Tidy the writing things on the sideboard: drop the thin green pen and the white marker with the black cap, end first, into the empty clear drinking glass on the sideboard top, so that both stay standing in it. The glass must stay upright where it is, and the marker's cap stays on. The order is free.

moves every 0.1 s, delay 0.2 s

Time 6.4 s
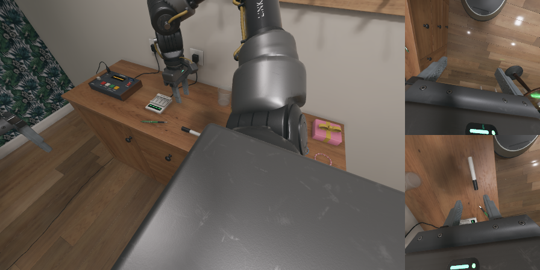C551 R479607382511599494455500410048e525505374 L412570283500600500456500410110e429476220

R499560496498501496500
R500555497498500497500
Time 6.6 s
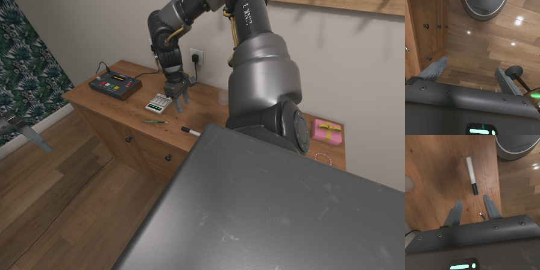C551 R479619381515599493455500411048e519511377 L412570283500600500456500410110e429476220

R500545498
R500528499499500500500
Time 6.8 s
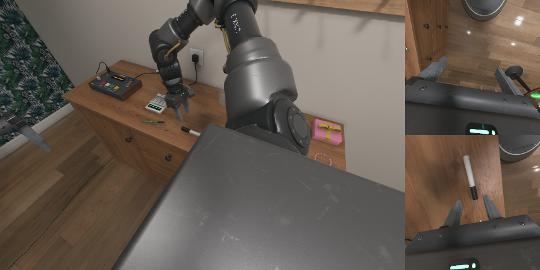C551 R479631380518598491455500411048e513517379 L412570283500600500456500410110e429476220

R500513499500500500500
hold
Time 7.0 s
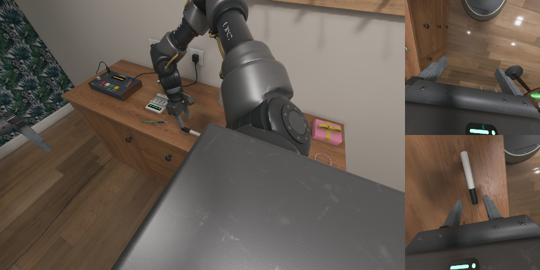C551 R479639380519598491455500411048e508523380 L412570283500600500456500410110e429476220

hold
hold
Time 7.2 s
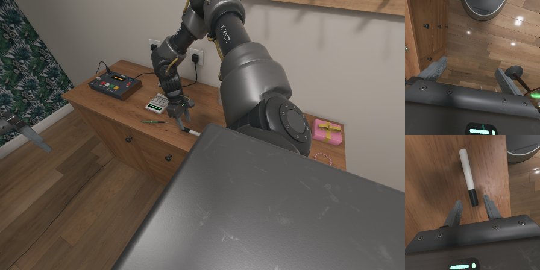C551 R479641380519598490455500411048e507526381 L412570283500600500456500410110e429476220

R500511501
R501523501
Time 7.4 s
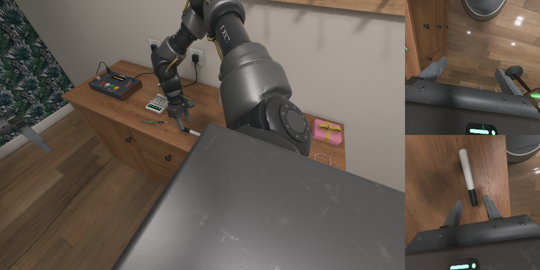C551 R479641380519598491455500411048e506525381 L412570283500600500456500410110e429476220

R501526501
R499520501
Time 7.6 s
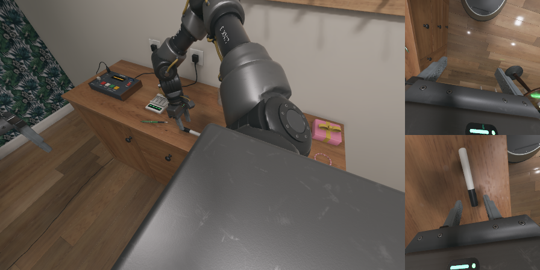C551 R479643380519598491455500411048e506526381 L412570283500600500456500410110e429476220

R499513500
R500509499
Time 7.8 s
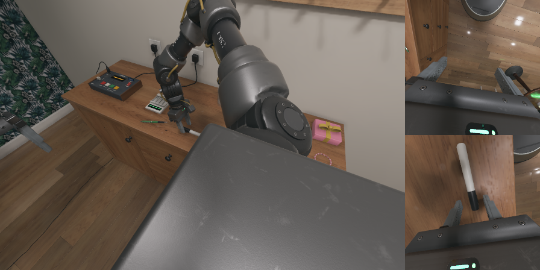C551 R479648380519598491455500411048e504530381 L412570283500600500456500410110e429476220

hold
R500502500
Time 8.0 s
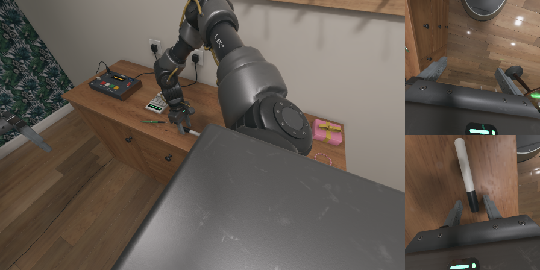C551 R479650380519598490455500411048e503532381 L412570283500600500456500410110e429476220

hold
R500500500500500500460
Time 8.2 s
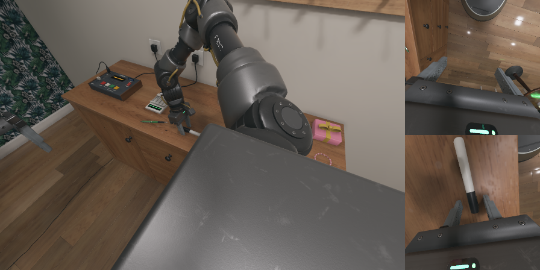C551 R479651380519598491455500411048e502533382 L412570283500600500456500410110e429476220

R500500500500500500460
R500500500500500500460
hold
R500500499500500500466
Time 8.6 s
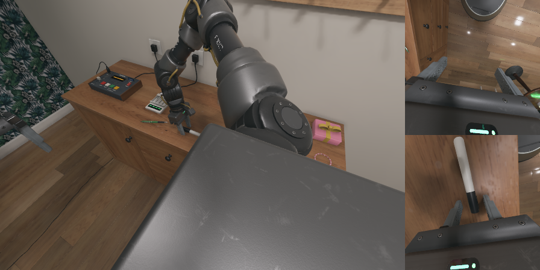C551 R479651380519598490455500411041e502533382 L412570283500600500456500410110e429476220

hold
hold
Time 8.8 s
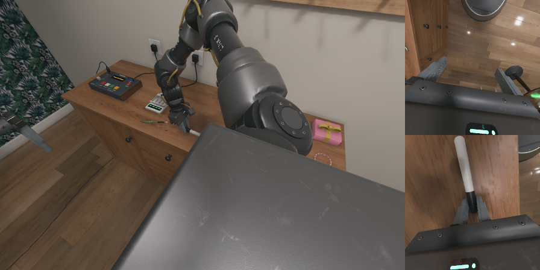C551 R479651380519598491455500411018e502533382 L412570283500600500456500410110e429476220

hold
hold
hold
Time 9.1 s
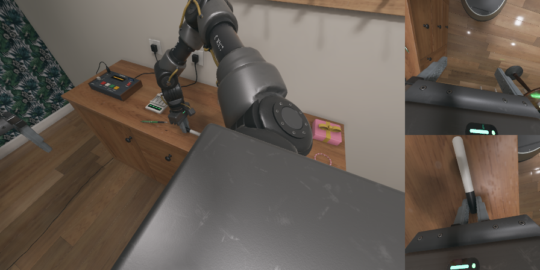C551 R479651380519598491455500411018e503533382 L412570283500600500456500410110e429476220

R501487501
R502472502501500501500
R503455506503501506500e535467498
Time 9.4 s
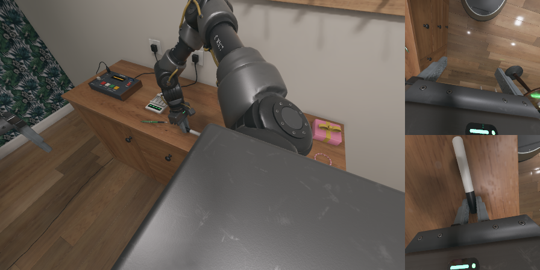C551 R479651380519598491455500411018e502533382 L412570283500600500456500410110e429476220

R506447510506500512500
R511446516508500517500
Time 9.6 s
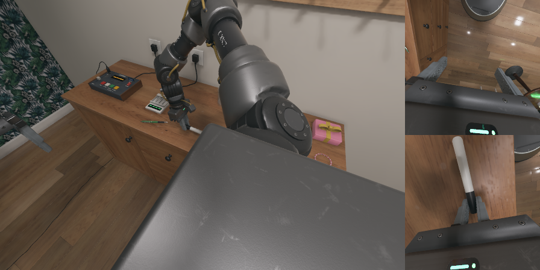C551 R479645381517598491455500411018e505530381 L412570283500600500456500410110e429476219

R514451520509500518500e590495496
R514463520508500515500e579511495
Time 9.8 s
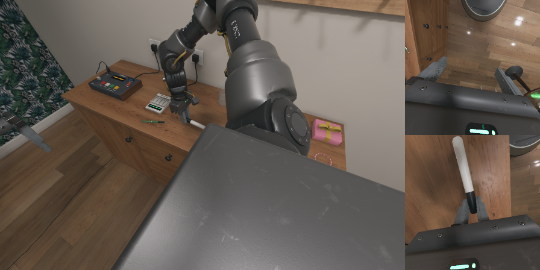C551 R480634383508600496455500411018e515523381 L412570283500600500456500410110e429476220

R512474518507500511500 L500500500
R511480516505500509500
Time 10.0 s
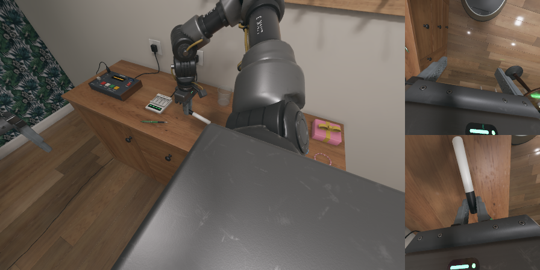C551 R483625387496600501455499411018e532521381 L412570283500600500456500410110e428476220

R510481515505500509500e541516491
R511482515505500509500e537501487
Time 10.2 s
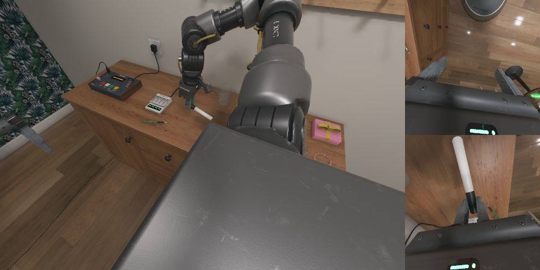C551 R485621390488599505455500411018e545524379 L412570283500600500456500410110e428476220

R514482517506500509500e531484483
R516482519505500510500e529478480
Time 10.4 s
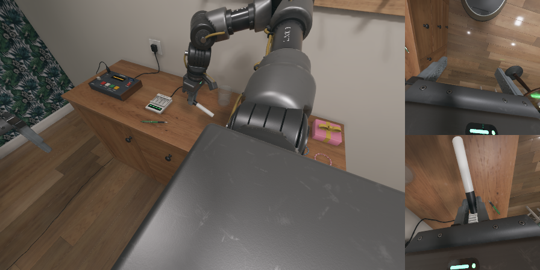C551 R487617393482598508455499411018e554528378 L412570283500600500456500410110e429476220

R517481522506500511500e530476477
R523479529507500514500e535476471
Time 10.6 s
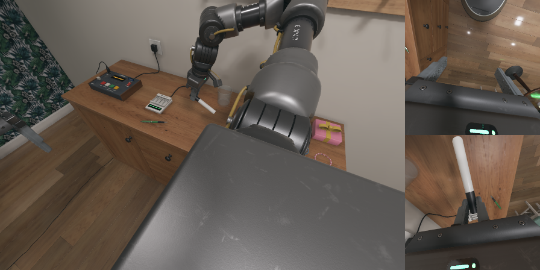C551 R489615396478597511455500411018e560525375 L412570283500600500456500410110e428476220

R529477535509500517500
R534478540510500519500
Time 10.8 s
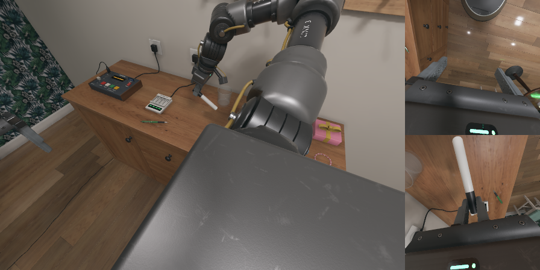C551 R493610401469594515455500411018e566521371 L412570283500600500456500410110e429476220

R536480541510500520500
R536484542510500520500
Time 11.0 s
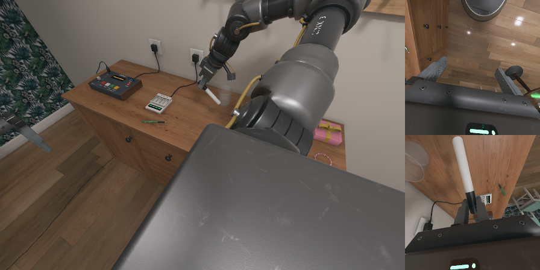C551 R498605408458589520456500410018e573517365 L412570283500600500456500410110e429476220

R535487541510501519500
R534489540510501519500
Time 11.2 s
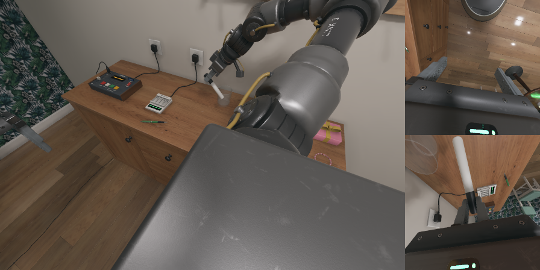C551 R505602417447581526456499410018e580516359 L412569283500600500456500410110e428476220

R532491537509500518500
R526494530508500515500
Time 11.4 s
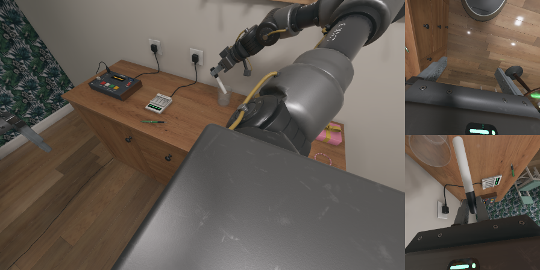C551 R512599424437571531455500411018e586519356 L412570283500600500456500410110e428476220

R518497521506500511500
R509498511
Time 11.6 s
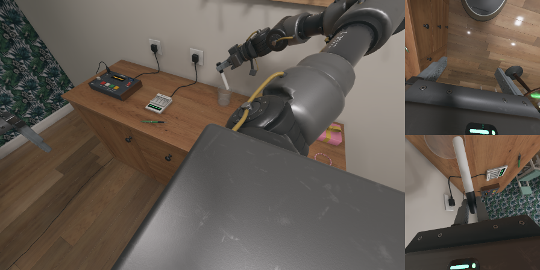C551 R518598431429562534456499410018e589524354 L412570283500600500456500410110e429476220

hold
hold
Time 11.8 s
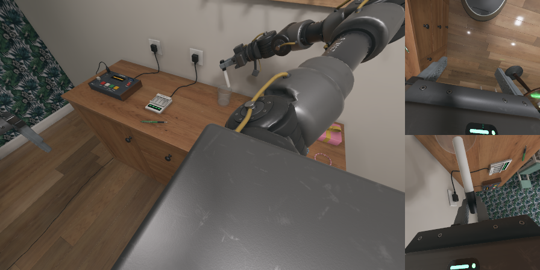C551 R521597435425555537456500410018e591528354 L412570283500600500456500410110e428476219

R500500499500500500500
hold
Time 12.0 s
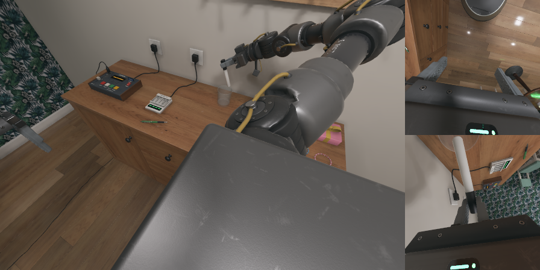C551 R521597435425555537456500410018e592529354 L412570283500600500456500410110e429476219

hold
hold
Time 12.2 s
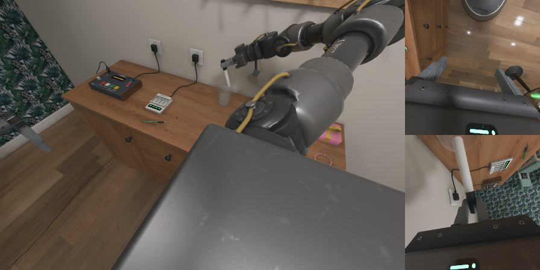C551 R521597436425555537456500410018e592529354 L412570283500600500456500410110e429476220

hold
R496505501501501501500
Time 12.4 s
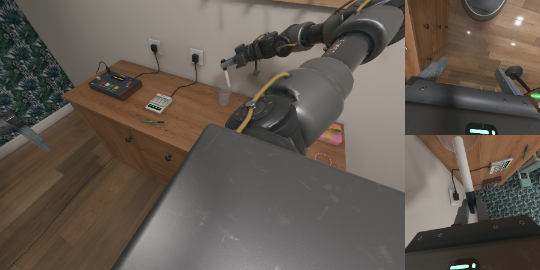C551 R521597435425555537456500410018e592529354 L412570283500600500456500410110e428476219

R494513502501501503500
R494523502
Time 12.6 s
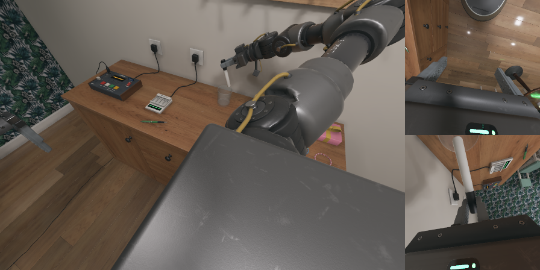C551 R521597436425555537456500410018e592529354 L412570283500600500456500410110e429476220

R498528501
R500531500
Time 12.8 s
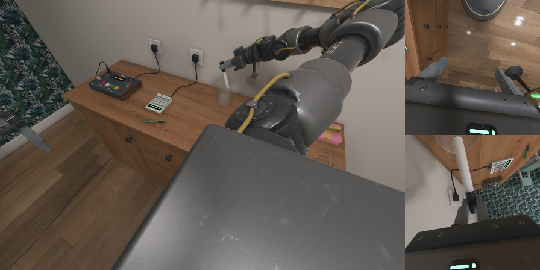C551 R520599436424553538455500411018e591531355 L412570283500600500456500410110e429476220

R500531499
R500531499
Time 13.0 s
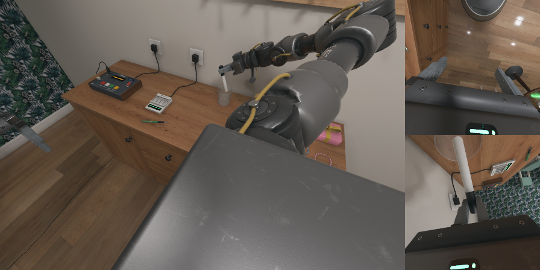C551 R520606436424552538455499411018e591534356 L412570283500600500456500410110e429476219

R500528500
R500523500
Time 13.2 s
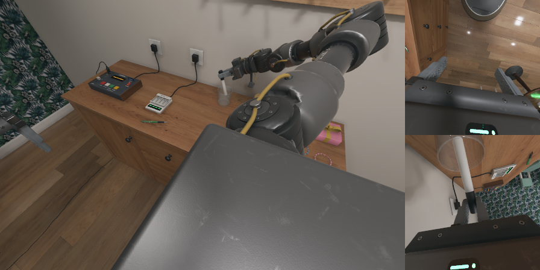C551 R520611436424552538455499411018e590537358 L412570283500600500456500410110e429476219

R500517500
R500512499
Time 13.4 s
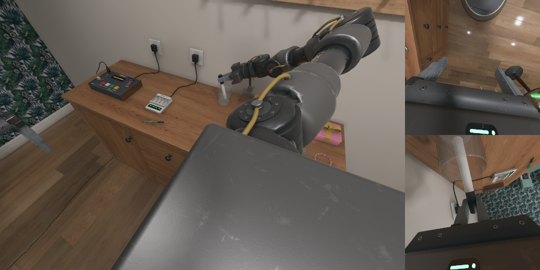C551 R520618436424552538455499411018e588541360 L412570283500600500456500410110e429476220

R500508499500500500516
R500504500
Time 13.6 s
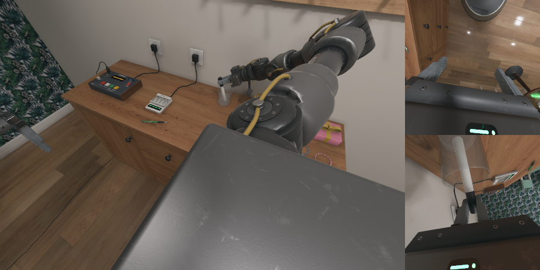C551 R520621436424552538455499411018e587542361 L412570283500600500456500410110e429476219

hold
hold
